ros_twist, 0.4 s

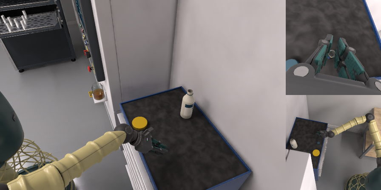R 879 -479 1031, 71 -21 -67, -29 -96 0, 16. Camera 621 -946 1888, 25 69 -68, 93 -36 -2

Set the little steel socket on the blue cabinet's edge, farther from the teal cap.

twist: {linear: {x: -0.029, y: -0.075, z: -0.055}, angular: {x: 0.01, y: 0.00, z: -0.12}}
gripper: {position: 0.009}
